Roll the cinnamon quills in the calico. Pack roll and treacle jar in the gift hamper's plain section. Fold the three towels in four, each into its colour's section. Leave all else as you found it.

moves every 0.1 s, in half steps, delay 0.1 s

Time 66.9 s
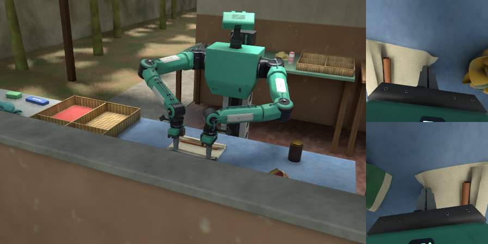C524 R496722658499600498540502592002e454637738 L538722639499600498460497408002e631664661

R505470515493502504500 L507472515492500502500
R506476519491500504500 L510474518493500504500
R509474523491500504500 L511474522491500504500
R509472525491500504500 L511472524491500504500
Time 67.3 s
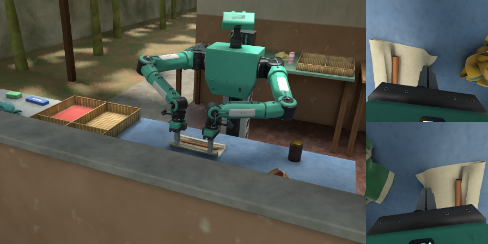C524 R498716661496600491540509591002e450633741 L540716642496600491461491409002e635661660

R509472525491500504500 L511472524491500504500
R509474523491500504500 L511474522491500504500
R511478524491500504500e494480511 L511478524489500504500
R512482526491500504500 L512484528489500504500
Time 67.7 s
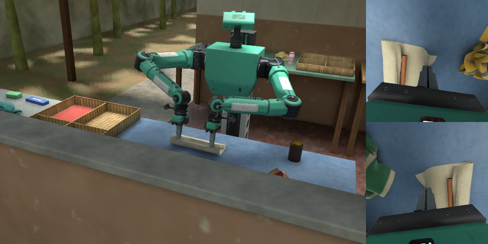C524 R500711666494599484539517590002e448628745 L542710647493598484461482410002e640660660

R512484526489500504500 L513486530489500504500
R512484528489500506500 L513484530489500504500
R513486530489500506500 L513486530489500504500
R513486530489500504500 L512486528489500504500e512490499
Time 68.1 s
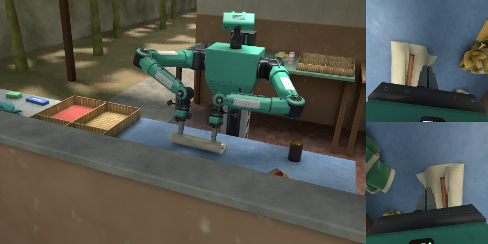C524 R502707672490597476539526589002e446625749 L545707653489596475462473412002e644660660

R513490530489500504500 L513490530489500504500
R513494530489500504500 L515494530491500504500
R513498532489500504500 L515496530491500504500
R513496532489500506500 L515496530489500504500
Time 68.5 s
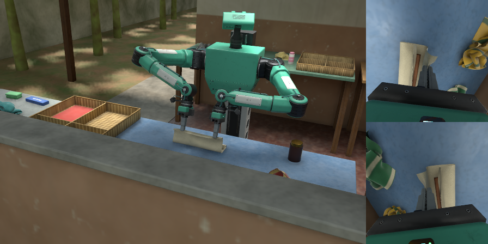C524 R505706678487594468538535586002e444624752 L547706660486593468463464414002e647659660

R515496532491500506500 L515496532489500504500
R515498530491500504500 L515498532489500504500
R512504526489500504500e500500500 L512502528488500503500
R510508527489500504500 L509508525490500502500
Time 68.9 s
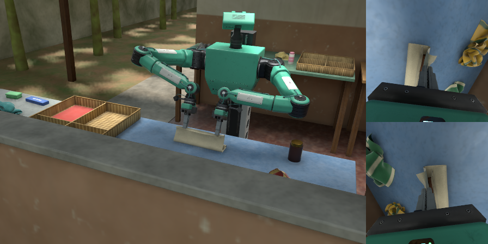C524 R508705684483590460536543583002e443624752 L550705666482590460465456418002e648660660

R511508524491500504500 L509510525491500504500
R511510524491500504500 L512510526491500504500
R512510526491500506500 L511508524491500504500
R512510526491500504500 L511510524491500504500
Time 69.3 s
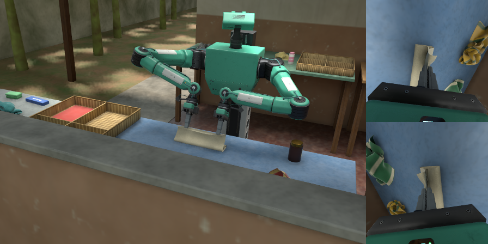C524 R510708690480586453535551579002e443626752 L553707671480586453466449421002e649662661

R509514523491500504500 L509514521489500504500
R506518519491500504500 L508518517489500504500
R506518517489500506500 L507520515491500504500
R508518517489500504500 L508518517491500504500
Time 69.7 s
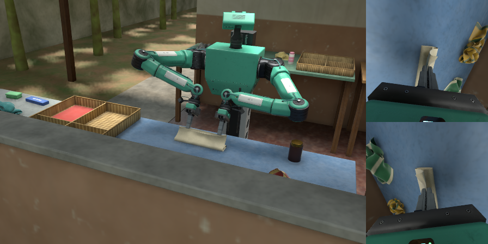C524 R512711694477582447533557575002e444631750 L554711675477581447468442425002e649666662

R508516517491502504500 L508518517491500504500
R508516517491502504500 L507518515489500504500
R507518513489500504500 L507518513489500504500
R504518507489500506500e510520488 L504518509489500504500e495510503
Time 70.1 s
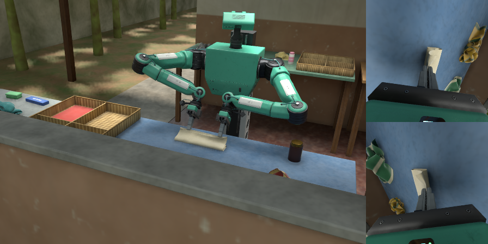C524 R514715697475577441531564570002e445636747 L556715678474576441470435430002e649670663

R501518506489500506500e509518486 L504518507491500504500
R502518508491500504500 L504518507491500504500
R501520506495500503500 L503520503
R498520502 L500520500
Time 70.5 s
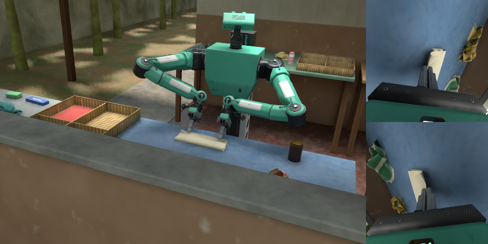C524 R514720698472572436529570566002e447641745 L556720680472571436472430435002e648673664

R498512500
L500504500
hold
L502498502
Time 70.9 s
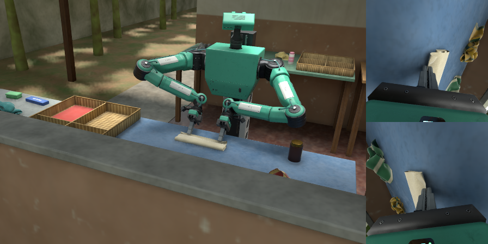C524 R514722698472571436528570565002e447642745 L556722679472571436472430435002e648674664

R500500502
hold
hold
hold
R500494502507500496515 L500494502507500496514
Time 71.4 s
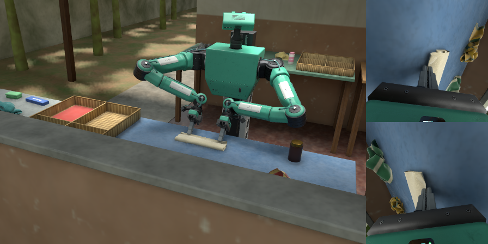C524 R514722698472571436528570565002e447642745 L556722679472571436472430435002e648674664

R500490502517500492511 L500490502514500491511
R501494504523500491500 L500492502520500489500
R503498505525500491503e492472510 L499498506524500489503
R503500505524500489500e494474510 L501500506527500490500e503484497
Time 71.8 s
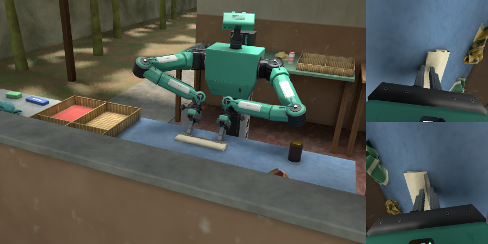C524 R514721699476581446532559574013e445637747 L556721679476580445468440427013e649672663

R503500503524500489505 L501500506525500491500
R503500505524500489500 L504498507524500489500
R504500507526500488506 L504498507526500488503
R504498509524500489500 L504500509525500491500
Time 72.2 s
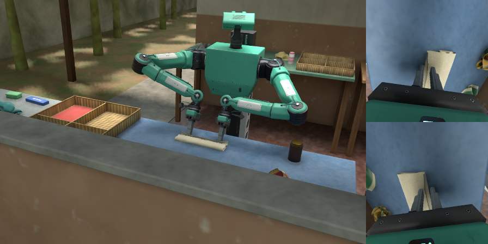C524 R514722699483591462536542583019e444633749 L557721681484591461463458417019e649669662

R506502511522500489500 L504502511525500491500
R507502513525500491500 L505502513524500489500
R505502513525500491500 L505502513522500489500
R507502513524500489504 L505502513523500491500
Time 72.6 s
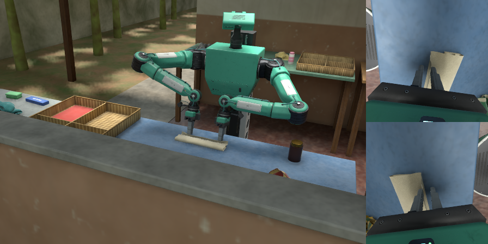C524 R515722702491597479539523589019e444632750 L557722683492597479461477411019e649669662

R505502513522500489500e503498497 L505502513523500491504
R505498515517500492497 L507498515519500492500
R508496519513500495500 L508496517513500495500
R508496519511500496500 L508496519511500496497
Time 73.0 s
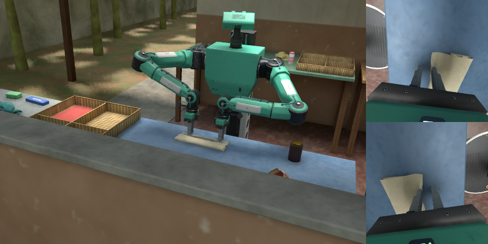C524 R516723704498600494540506591020e444631750 L558722686498600494460494409023e649669663

R510492516509500496504 L508494517509500496500
R507486513 L507486513505500497504
R504480509502500500507 L506478507502500498507
R502476508 L503474503500500500500
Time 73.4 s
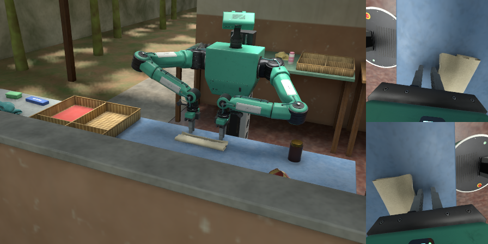C524 R518721707500600500540500592020e443630751 L560720688501600500460500409027e648668662

R501476506500500500510 L501474504500500500503
R503476505 L503476505500500500500
R503478505 L501478506
R501486504
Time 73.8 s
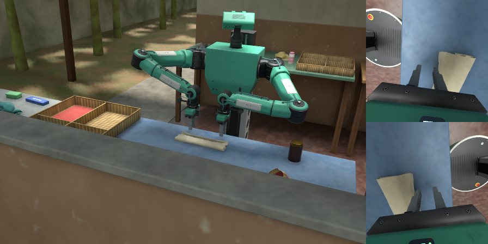C524 R518716708500600500540500592030e443628752 L560715689500600500460500408030e648666662

R500494502 L500494502
hold
hold
R504492489500500500507 L521478491500500500507
R506486478500500500514 L540456479500500500514
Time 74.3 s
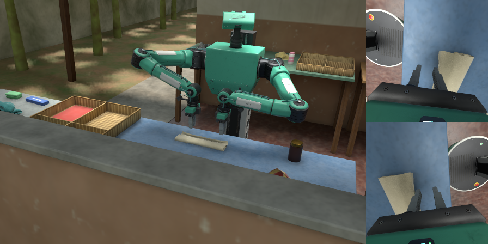C524 R518714708500600500540500592030e443628752 L561714689501600500460500409030e650665662

R507484474 L547448471
R506484472500498500506 L545448474500500500506
R504484472 L544446474
R504484472500500500506e517490482 L544448474500500500507
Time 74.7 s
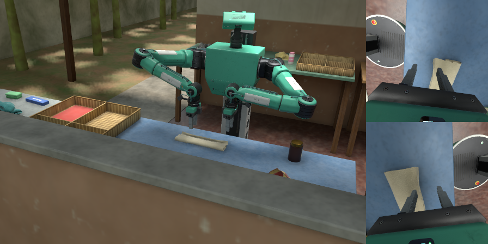C524 R519711702500600500539500592050e445626749 L570702683500600500460500409050e661658662

R510490471 L554462468
R513494466500500502506 L566478463500500500507
R515496464 L571484460
R515496464500500500506 L573482458500498500507
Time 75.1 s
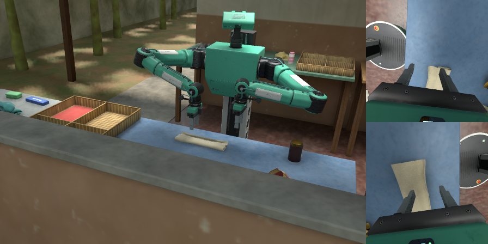C524 R521709695500600501539499592062e450625744 L583695675500600500460500409064e676654666

R515496466 L573480460
R516496468498500500506 L573480460500500500507
R514496468 L571482458e565480535
R513496466500500500506 L571484458500500498507
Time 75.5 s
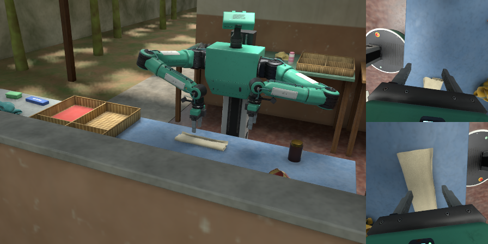C524 R525709687500600501539500592074e454626739 L599691665499600500460500408078e693650674

R513496466 L567484461
R513498466 L567486461
R507502478 L570492462
R504506491e510502492 L575498467500500500503
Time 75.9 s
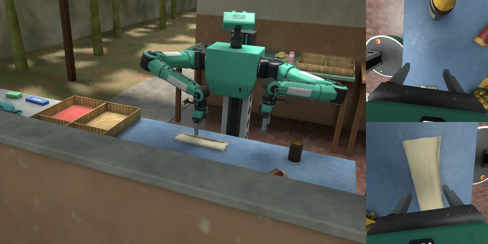C524 R528709679500600501539499592080e458627734 L614689656500600500460500408085e704648682

R501508496e507500494 L577500467e546492543
R503506495498500498505 L576500465e541488540
R503506493 L576500463
R501508494500500500497 L572500464
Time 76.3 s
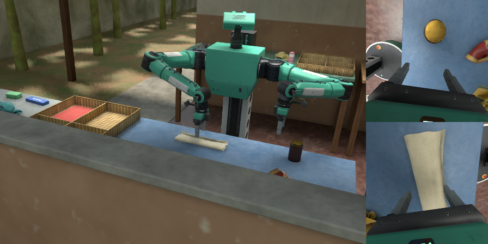C524 R528711677500600500539500592085e460628733 L631689648500600500460500408088e714646692

R503506493 L574498464
R503506495 L571498468498500498505
R500504498 L545496482
R498500500 L513496495500500500497
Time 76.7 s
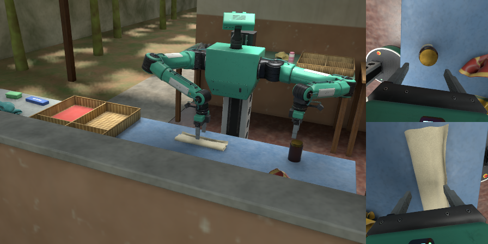C524 R529712676500600501539499592082e461629732 L647689640500600500460500408093e719645698

hold
L498498502
hold
hold
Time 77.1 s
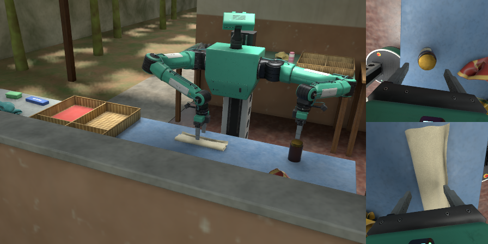C524 R529712675500600501539499592082e461629732 L648689640500600500460500408090e719645698

hold
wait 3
L497496505
R497498503
L497498503
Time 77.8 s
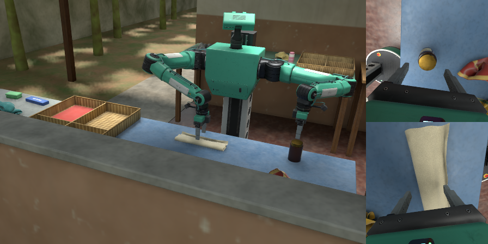C524 R529712675500600501539499592082e461629732 L647689640500600500460500408090e719645698

hold
hold
R502508502498502500497 L500514502
R502516502498502500494 L500530500
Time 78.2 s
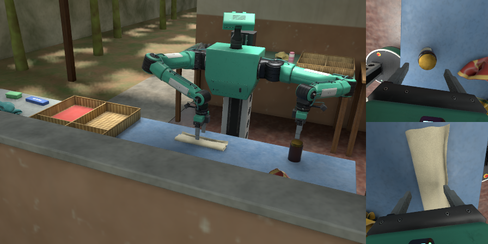C524 R529713675500600500540500592081e461630732 L647690640500600500460500408090e719645698

R503518503 L498538500
R501516504500500500496 L497538503
R500516502500502500500 L498536502
R500518502 L500536502
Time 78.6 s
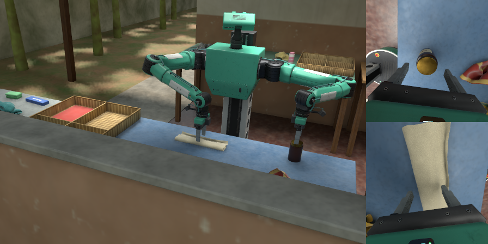C524 R529717676500600500540500592072e461632731 L647698640500600500460500408090e719647698

R498516502 L500536502
R498514502 L498538502
R498512502 L498538502
R500514502e505504495 L498538502
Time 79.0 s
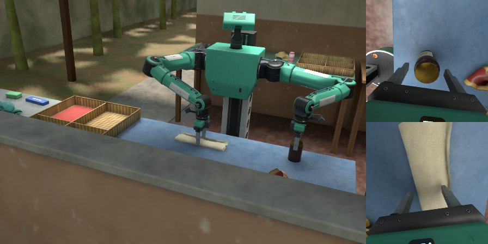C524 R529720676500600500541500591072e461634731 L647707640500600500460500408090e719648698

R500514500 L500536502
R498512500 L500534502
L498520500
L498504502
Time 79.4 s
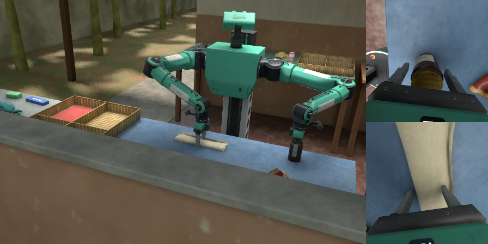C524 R529724675500600500541500591072e462635730 L647715639500600500460500408090e719649698

hold
R501498504
R500498502498500500497
hold
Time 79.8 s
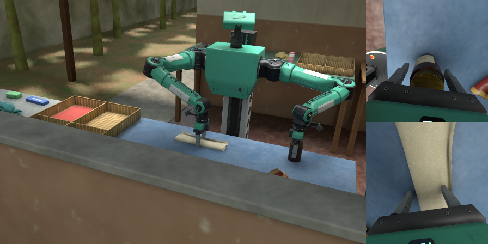C524 R529723675500600500541500591069e462635730 L647716640500600500460500408090e719649698

R498498502500500500497
hold
R498498502500500500497
hold
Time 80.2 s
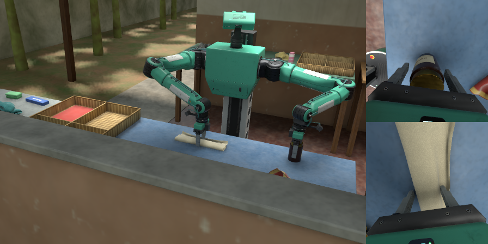C524 R529723675500600500541500591063e462635730 L647716639500600500460500408090e719649698

R500500502500500500497
hold
R498498502500500500497
hold
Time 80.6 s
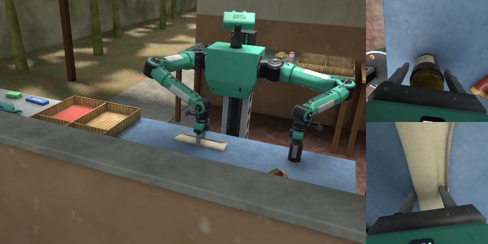C524 R529724675499600500541500591057e462635730 L647716639500600500460500408090e719649698

R498498502500500498497
R500498502
R500498502500500500497
hold
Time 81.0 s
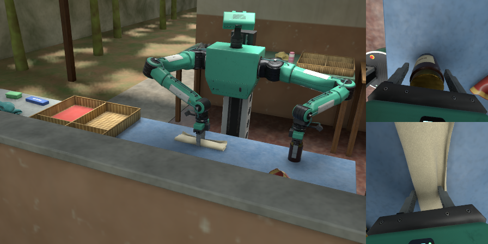C524 R529723675500600500541500591052e462635730 L647716639500600500460500408090e719649698

R498498502500500500497
hold
hold
hold
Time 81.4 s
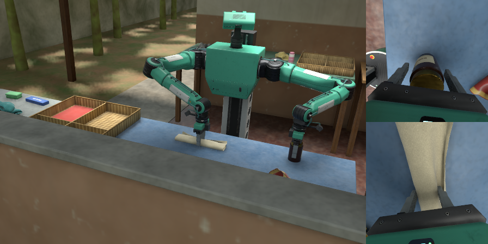C524 R529723675500600500541500591051e462635730 L647716639500600500460500408090e719649698

hold
hold
hold
hold
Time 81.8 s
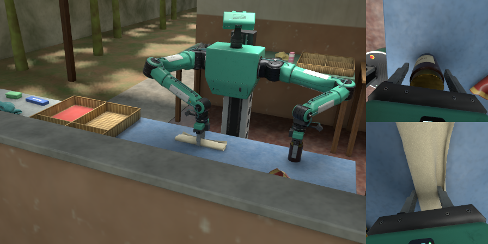C524 R529723675500600500541500591051e462635730 L647716639500600500460500408090e719649698

hold
hold
hold
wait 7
L498498502500500498492
